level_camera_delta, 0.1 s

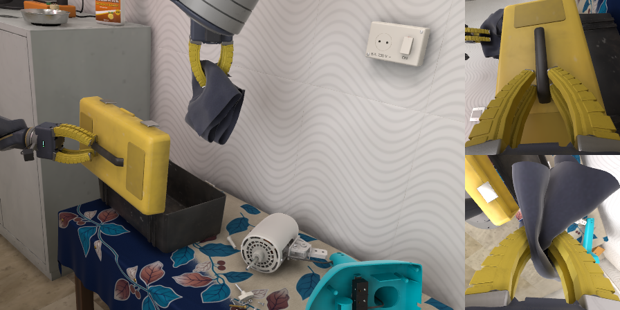R -34 238 1046, 2 99 11, 99 -4 13, 6. L -340 461 1149, 99 1 -17, -2 100 -1, 18. Camera 695, 3 37 93, 100 -8 0

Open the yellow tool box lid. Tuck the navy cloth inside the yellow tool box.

R472497547499471495498 L490511492509500489482
